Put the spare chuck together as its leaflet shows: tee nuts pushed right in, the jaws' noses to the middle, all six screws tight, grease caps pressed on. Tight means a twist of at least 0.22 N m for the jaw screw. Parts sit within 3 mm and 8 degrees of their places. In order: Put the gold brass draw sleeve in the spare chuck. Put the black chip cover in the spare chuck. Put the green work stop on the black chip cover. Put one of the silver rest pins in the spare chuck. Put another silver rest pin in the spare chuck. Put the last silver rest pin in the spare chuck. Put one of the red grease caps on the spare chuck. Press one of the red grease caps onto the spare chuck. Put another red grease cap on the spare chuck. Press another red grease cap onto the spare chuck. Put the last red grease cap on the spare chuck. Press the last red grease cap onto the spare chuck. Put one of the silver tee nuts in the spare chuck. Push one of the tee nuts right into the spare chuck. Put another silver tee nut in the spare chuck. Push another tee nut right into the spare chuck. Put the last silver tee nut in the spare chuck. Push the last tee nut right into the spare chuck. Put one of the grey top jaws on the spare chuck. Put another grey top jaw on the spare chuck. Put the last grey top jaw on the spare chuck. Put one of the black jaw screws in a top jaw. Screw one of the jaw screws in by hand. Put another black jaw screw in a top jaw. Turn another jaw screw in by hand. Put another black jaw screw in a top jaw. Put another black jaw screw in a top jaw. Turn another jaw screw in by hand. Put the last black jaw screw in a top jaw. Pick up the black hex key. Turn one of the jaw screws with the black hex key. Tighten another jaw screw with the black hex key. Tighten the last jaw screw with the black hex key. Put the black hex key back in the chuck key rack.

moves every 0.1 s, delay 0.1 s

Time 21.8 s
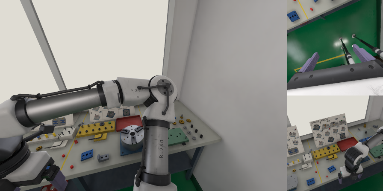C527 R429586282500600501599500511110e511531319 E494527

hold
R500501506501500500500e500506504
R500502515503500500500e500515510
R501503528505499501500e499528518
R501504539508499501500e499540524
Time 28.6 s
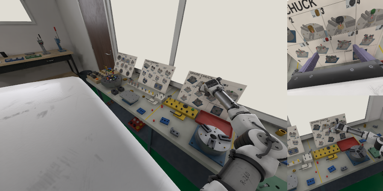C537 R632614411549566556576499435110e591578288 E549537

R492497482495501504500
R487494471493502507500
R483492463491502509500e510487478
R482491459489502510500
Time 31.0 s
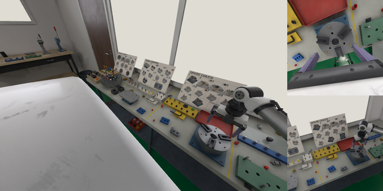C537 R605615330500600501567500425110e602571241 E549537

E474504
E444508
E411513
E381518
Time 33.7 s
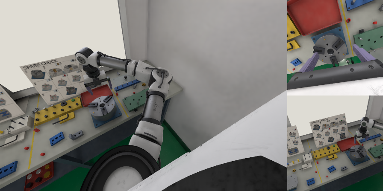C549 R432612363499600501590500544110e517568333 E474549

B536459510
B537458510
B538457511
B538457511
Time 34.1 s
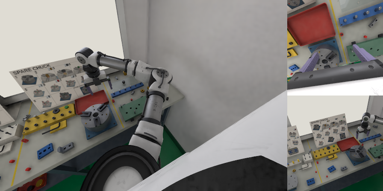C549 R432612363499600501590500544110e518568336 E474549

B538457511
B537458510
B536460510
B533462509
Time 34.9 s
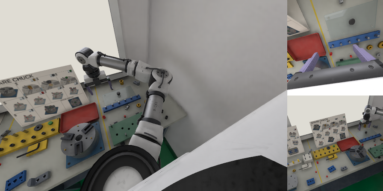C549 R432612363499600501590500544110e517568334 E474549

B515483504
B510488503
B505494502
hold
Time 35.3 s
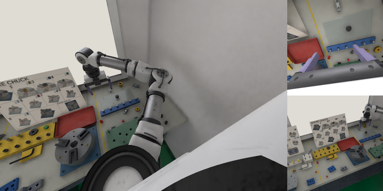C549 R432612362499600500590500544110e517568335 E474549

hold
hold
hold
hold
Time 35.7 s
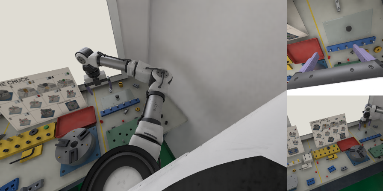C549 R432612363499600501590500544110e518568335 E474549

hold
R502503507500500500497
R505507516500501500490
R509511525
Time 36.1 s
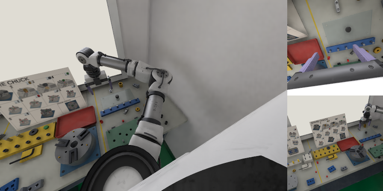C549 R433613366499600501590500543106e518568336 E474549

R511513532500501500488
R512515535500502500500
R512515535500502500493
R512515535e496503501
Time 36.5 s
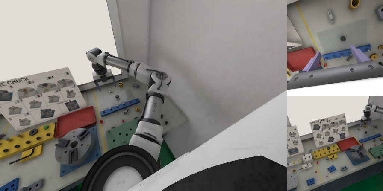C549 R438619380499600500591500541087e517572336 E474549

R512515535501501500494
R512514535
R512514535501502500493
R513515535
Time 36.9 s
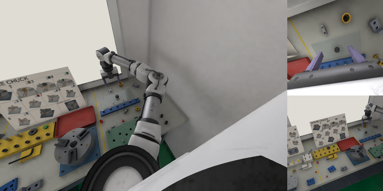C549 R443624394499600501592500540074e513573337 E474549

R513515535500501500494
R513514536500501500500
R512514534501502500500e480502504
R509511525
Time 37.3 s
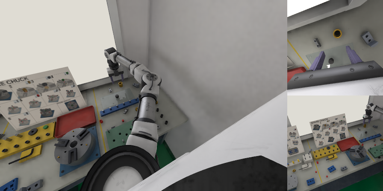C549 R449631409499600500593501538068e506577339 E474549

R505506515
R502503506
R500500503500500500503
hold
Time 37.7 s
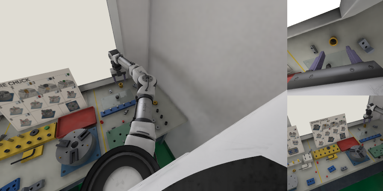C549 R450635413499600500593500537068e503578339 E474549

hold
R500500499501500500495
hold
hold
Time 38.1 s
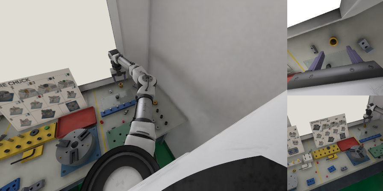C549 R450634413499600501593500538071e504578339 E474549

R500500500500500500505
hold
hold
R498505504500500500496
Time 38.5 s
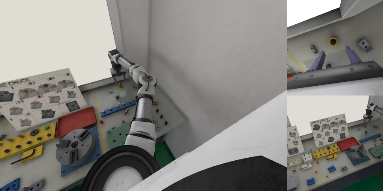C549 R450634413499600501593500538066e504578339 E474549

R496512507500500500489
R494519508
R494523509500500499496
R496523506
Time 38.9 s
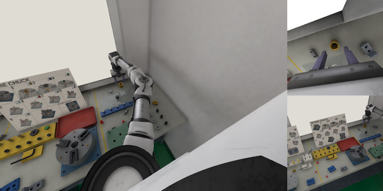C549 R448643417500600501593500538051e497582339 E474549

R498521503500500500500
R500515501
R500509501
R500504500
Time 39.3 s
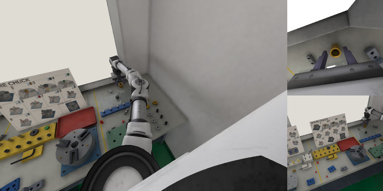C549 R448648417500600501593500538051e495585339 E474549

R500501500500500500503
hold
R500500500500500500460
R500500500500500500460
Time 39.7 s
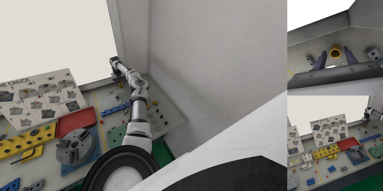C549 R448648417500600501593500538054e495585339 E474549

R500500500500500500460
R500500500500500500460
R500500500500500500460
R500500500500500500490
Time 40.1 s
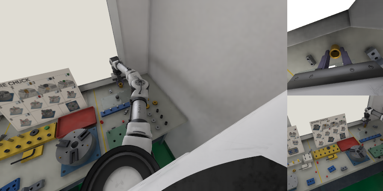C549 R448648417500600501593500538033e495585339 E474549

R500500500500500500490
R500500500500500500490
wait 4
R501493499
R501485497500499500500
R502474494500498500500e512486500
R502469491500497500500
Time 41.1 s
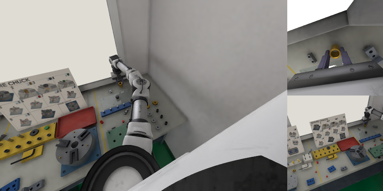C549 R448643416500600501592500539033e498583339 E474549

R500468486500497500500
R498472480500496500500
R495477473499494500500e523489497
R493482468499491500500
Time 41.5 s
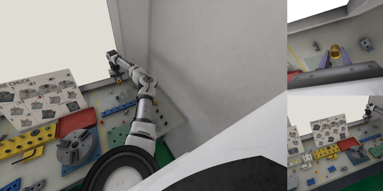C549 R447631408500600501589500545033e506578338 E474549

R492486463499490500500
R490487459500490500500
R490489455499490500500e520496495
R489489454499490500500
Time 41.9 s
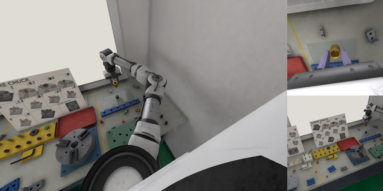C549 R443626391500600501582499557033e516576336 E474549

R489489454499490500500
R488491454499490500500
R489490455499490500500e509496497
R489489455499490500500
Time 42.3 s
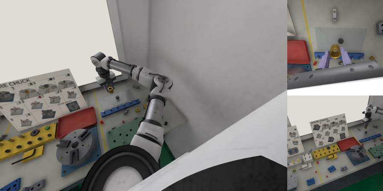C549 R439623372500600501573499568033e521576335 E474549

R489489455499490500500
R488492455499490500500e501497499
R487493455500490500500
R486494455499489500500
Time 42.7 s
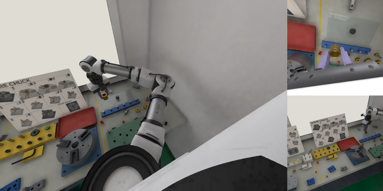C549 R434617353500600501562499578033e522572334 E474549

R485494455499489500500
R486498455499489500500e490498503
R485500455500488500500
R484501455500488500500
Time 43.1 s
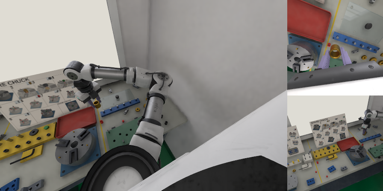C549 R428615334500600501549499587033e517571336 E474549

R484501455499488500500
R484501455499488501500e478498505
R484501455499488501500
R484501455500488500500
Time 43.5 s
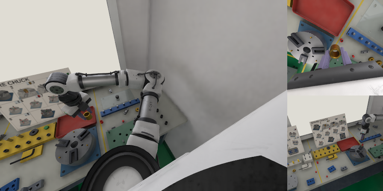C549 R421617315499600500533500595033e508572338 E474549

R485502454500488500500
R485501455500489500500
R485502455499489500500
R485502458499489500500e463496500
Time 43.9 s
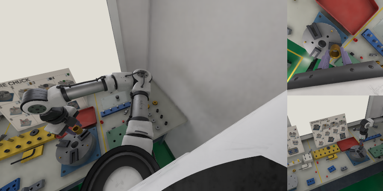C549 R414618296499600500516500599033e493572340 E474549

R489501468500491500500
R494500481500494500500
R498500492
R499500498
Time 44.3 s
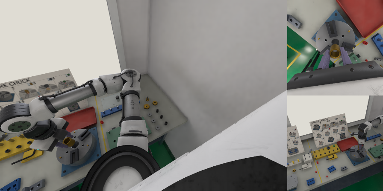C549 R411619287499600500507500600033e484571339 E474549

hold
hold
R499508501
R498517502
R498522503
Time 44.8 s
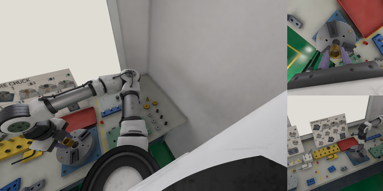C549 R410622287499600500507500600033e484573339 E474549

R498520503
R499512502
hold
R500500500
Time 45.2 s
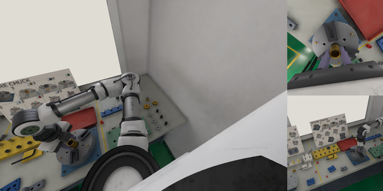C549 R410629288499600500507500600033e484576339 E474549

hold
R500500500
R500501500
R500502501
R500502501
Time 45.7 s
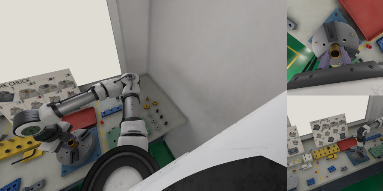C549 R410629288499600500507500600033e484577339 E474549

R500502500
R500503500
R500503500
R500503500
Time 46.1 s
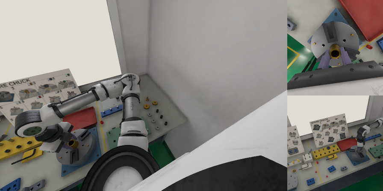C549 R410631288499600500507500600033e484578339 E474549

R500502500
R500501500
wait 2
R500500500500500500514
R500500500500500500506
hold
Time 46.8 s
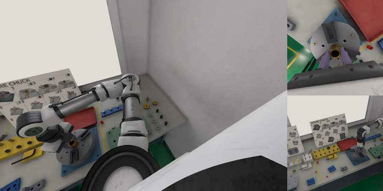C549 R410631288499600500507500600033e484578339 E474549

hold
hold
hold
R500499500
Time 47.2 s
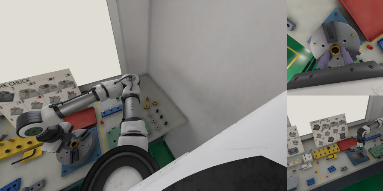C549 R410631288499600500507500600039e484578339 E474549

R500497500
hold
hold
hold
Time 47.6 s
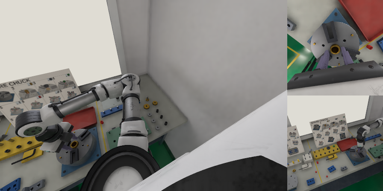C549 R410630288499600500507500600039e484578339 E474549

R499493500500501500503
R498486501500501500509e499489500
R496479502
R492476503500501500504
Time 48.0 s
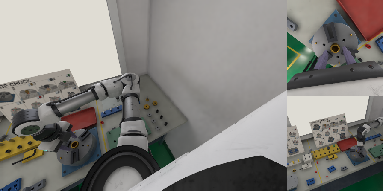C549 R409627288499600500508500600048e483576339 E474549

R485481505500502500500
R477488506500503500500
R469497508500503500500
R463502509500504500504
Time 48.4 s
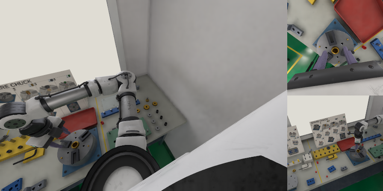C549 R400622291499600500512500599052e476573338 E474549

R460506510500504500500
R459508511500504500500e471499492
R459509511501504501500
R459507511501504501503
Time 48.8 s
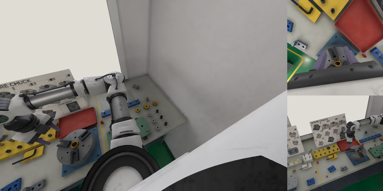C549 R383622296500600500517500598056e464571335 E474549

R459506511500505501500
R460508511500505500500
R460509511500504500500
R460509510501504501504e470501485
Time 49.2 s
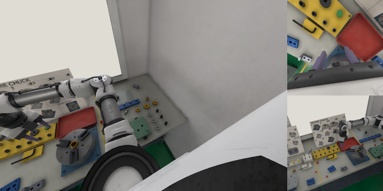C549 R366625300500600500524500597059e451573330 E474549

R459508510501504501500
R459508511501504501500
R458509511500504501500
R460507511500504501500
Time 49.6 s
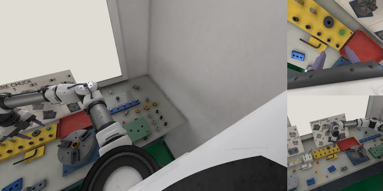C549 R349631305500600500530500595063e438577322 E474549

R470505508
R482504505501502501506
R492502502
hold
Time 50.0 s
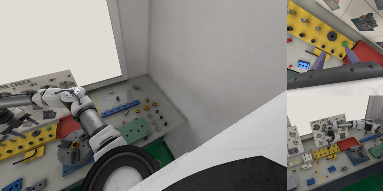C549 R340633307499600500533500594063e430577316 E474549

R500500501500500500500
R500500501500500500497
hold
hold
R500500500500500500507
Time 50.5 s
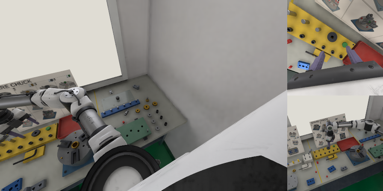C549 R340633307499600500533500594068e430577316 E474549

hold
hold
R496503501
R492509502500500500494
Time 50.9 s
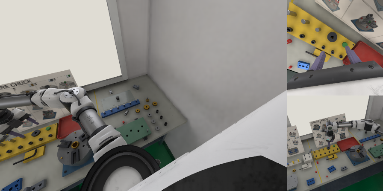C549 R339633307499600500533500594066e430577315 E474549

R487518502
R484525503500500500492
R485526502
R488523502500500500492
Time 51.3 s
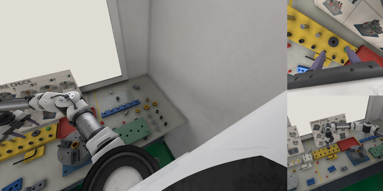C549 R334641309500600500533500594058e424582309 E474549

R494520502
R498517501
R499512501
R499507500
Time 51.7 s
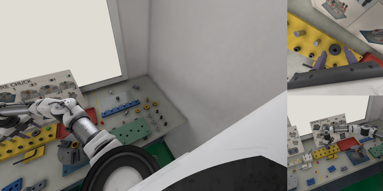C549 R332649309500600500533500594055e422586306 E474549

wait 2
R500500500
R500500500500500500460
R500500500500500500460
R500500500500500500460
hold
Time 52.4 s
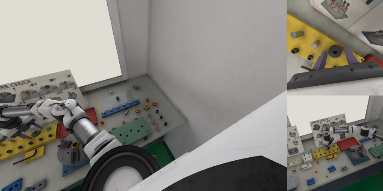C549 R331650309500600500533500594055e422586306 E474549

hold
R500500500500500500460
R500500500500500500490
R500500500500500500490
R500500500500500500490
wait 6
R500502500
hold
R500503499
hold
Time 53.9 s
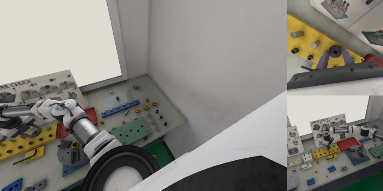C549 R331650309499600500533500594041e422586306 E474549

hold
R500498499
R500493499
R500485500e501489503
R501478500
R504473499
